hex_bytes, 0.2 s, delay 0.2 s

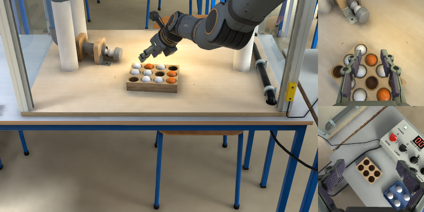R 715 530 1158, -46 83 33, 66 7 75, 106. L -34 689 1258, -44 73 52, 77 0 64, 44. Camera 769, 0 58 81, 100 0 0

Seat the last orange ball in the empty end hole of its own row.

8008008008008008000017A47F786480080080096B
